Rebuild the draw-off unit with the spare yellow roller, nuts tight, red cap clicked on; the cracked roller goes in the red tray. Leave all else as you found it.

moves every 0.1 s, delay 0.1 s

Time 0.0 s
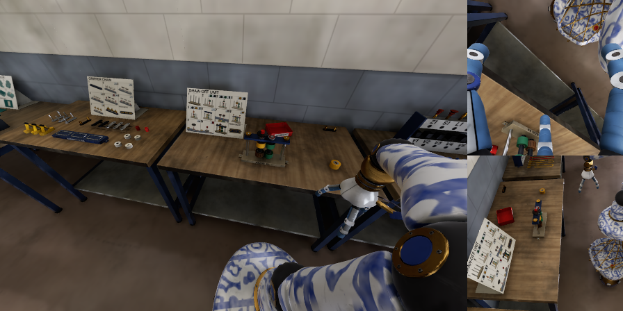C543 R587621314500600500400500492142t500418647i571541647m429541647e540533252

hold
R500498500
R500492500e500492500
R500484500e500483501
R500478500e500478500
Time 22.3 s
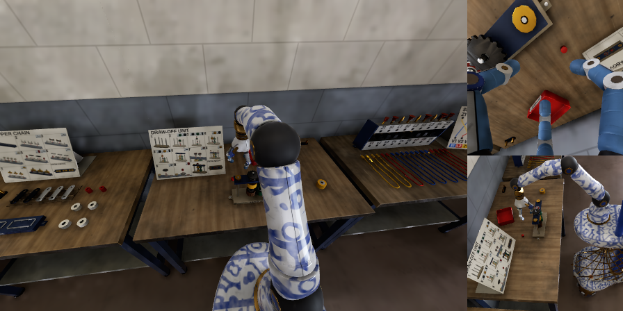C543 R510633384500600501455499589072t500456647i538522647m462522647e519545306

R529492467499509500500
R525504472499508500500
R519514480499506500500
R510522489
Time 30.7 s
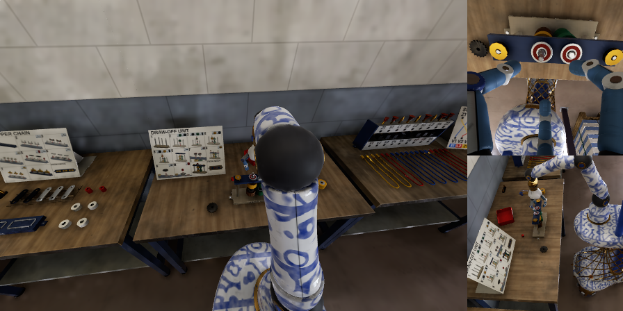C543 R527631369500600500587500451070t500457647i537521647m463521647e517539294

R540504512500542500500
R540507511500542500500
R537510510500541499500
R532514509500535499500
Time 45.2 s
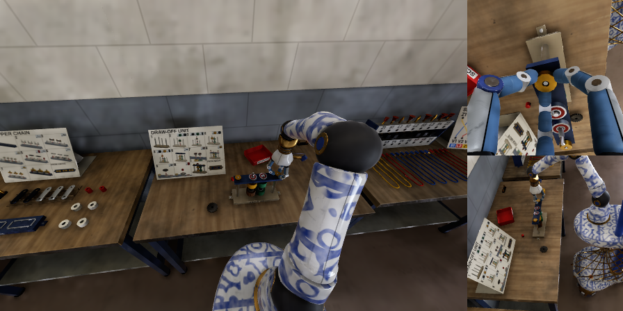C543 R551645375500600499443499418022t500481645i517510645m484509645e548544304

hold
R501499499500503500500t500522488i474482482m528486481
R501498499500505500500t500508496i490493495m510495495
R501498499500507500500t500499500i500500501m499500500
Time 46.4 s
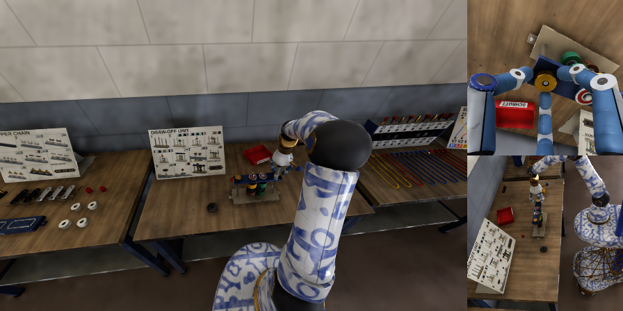C543 R552645375500600500401500516038t500473646i524513646m477513646e542543304

R499499499500554500500
R499499499500555500500
R500500500500554500500e487500503
R500500500500554500500
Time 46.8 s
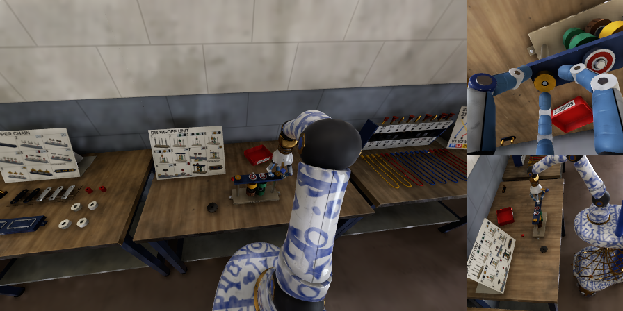C543 R551645375500600501442499582040t500472647i524514647m476514646e537543305

R500500500500554500500
R500500500500555500500
R500500500499554500500
R500500500499554500500
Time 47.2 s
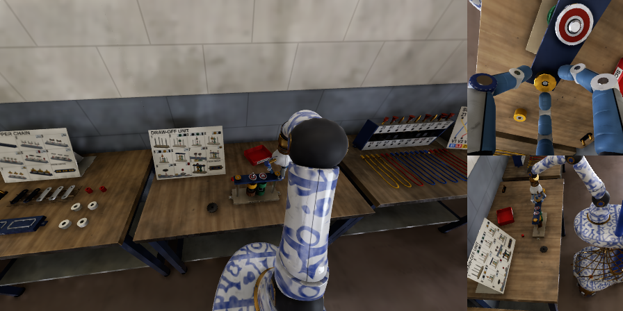C543 R551645375500600501518499598040t500472647i524514647m476514646e533544306

R500500500500554500500
R500499500500554500500
R500499500500554500500
R500500501500554500500
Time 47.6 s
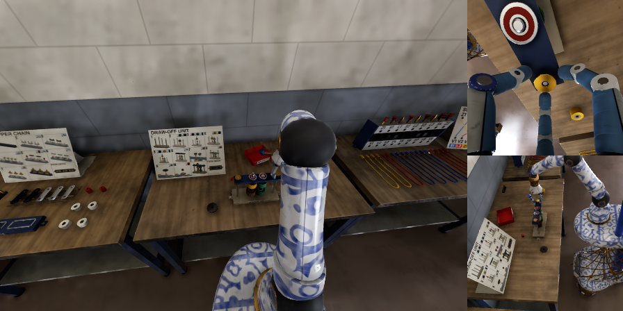C543 R551645375500600500583500555040t500472647i524514647m476514646e529544307

R500500500500554500500
R500500500500554500500
R500500500500555500500
R500500500499554500500
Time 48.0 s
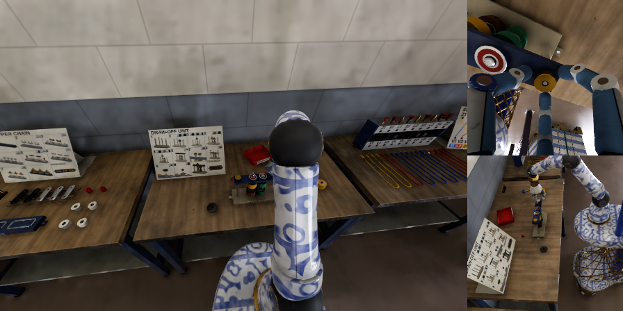C543 R551645375500600500598500480040t500472647i524514647m476514646e525546308

R500500500499554500500
R500500500500554499500
R499500500500555499500e483506504
R499500500500555500500
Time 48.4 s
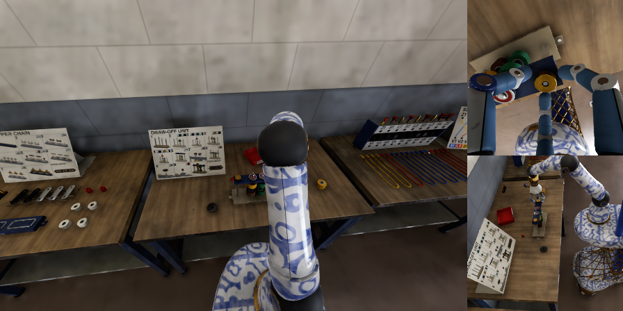C543 R552645375500600500553500415040t500472647i524514647m476514646e519548310

R500500500500550500500
R501500500500532500500
R500500500500512500500
hold
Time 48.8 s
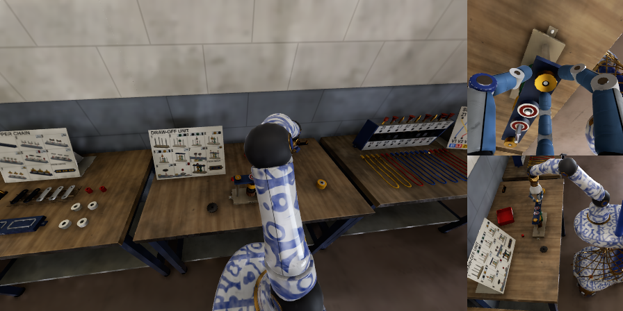C543 R552645375500600500498500400040t500472647i524514647m476514646e515549311

hold
R500499500499499500500t500503500i497499500m501499500
R500499500499497500500t500505500i496498500m503498501
R500500500500495500500t500505500i496498500
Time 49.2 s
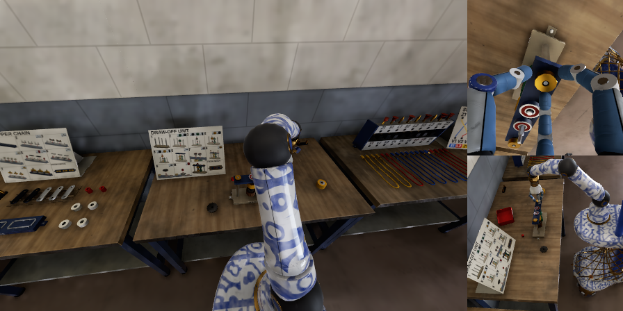C543 R551645375500600499498499400038t500474647i523513647m476513646e515549311

R500500500501493500500t500505500i496498500m504498500
R500500499500489500500t500504500i496498500m505497500
R500500500500483500500t500510496i486492494m514492494
R500500500500469500500t500522488i473484482m527485482
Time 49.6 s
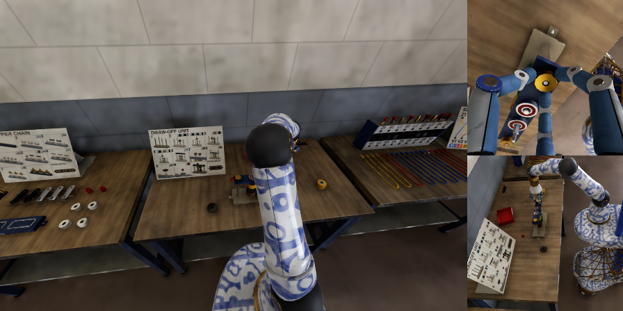C543 R552645375500600499512499401028t500478647i519511647m481511647e516549311

R500499500500455500500t500520489i476485484m524486484
R500499500500448500500t500518491i478485486m522489487
R500498500501446500500t500520489i476483483m525487484
R500498500501446501500t500523487i472480479m530485479
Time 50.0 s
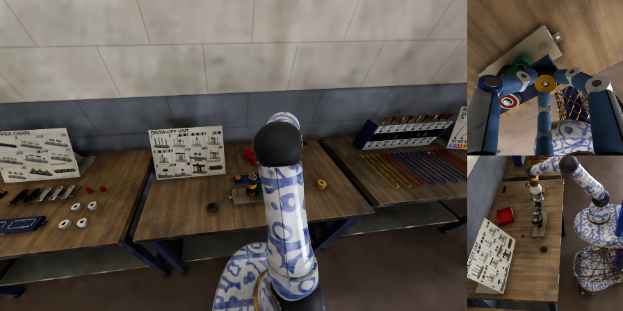C543 R551645375501600499570499429023t500481645i516512646m482509645e522546309

R500498500500447500500t500524485i471479477m531485477
R500498500500447500500t500524486m531485478
R500498500500447500500i472479478
R500498500500446501500
